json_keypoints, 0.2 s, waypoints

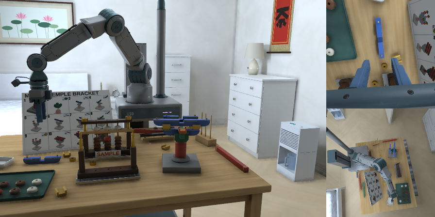R 405 -454 956, 0 0 -100, -100 7 0, 40. Base. Camera 1556 -215 1217, -95 22 -20, 23 97 1
{"arm": {"points": [405.3, -454.7, 1075.9, 434.7, -456.4, 955.8, 375.1, -452.0, 956.0]}, "base": [0.0, 0.0, 0.000]}

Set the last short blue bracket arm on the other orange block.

{"arm": {"points": [403.8, -473.1, 1026.8, 430.9, -474.1, 906.7, 376.1, -470.5, 906.9]}}
